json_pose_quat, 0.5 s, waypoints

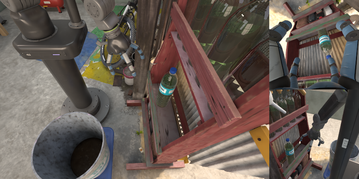R 212 438 378, 7 32 -94, -38 88 28, 136, tips 0 -76 147, 76 0 147, 0 76 147, -76 0 147. Camera 655 445 784, -59 4 -80, 4 100 2
{"arm": {"position": [0.212, 0.438, 0.378], "rotation": [0.064, -0.185, 0.968, 0.156], "gripper": 0.136, "thumb": [0.000, -0.076, 0.147], "index": [0.076, 0.000, 0.147], "middle": [0.000, 0.076, 0.147], "ring": [-0.076, 0.000, 0.147]}}

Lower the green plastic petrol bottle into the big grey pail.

{"arm": {"position": [0.196, 0.579, 0.308], "rotation": [0.130, -0.362, 0.867, 0.318], "gripper": 0.132, "thumb": [0.000, -0.074, 0.147], "index": [0.075, 0.000, 0.147], "middle": [0.000, 0.075, 0.147], "ring": [-0.075, 0.000, 0.147]}}
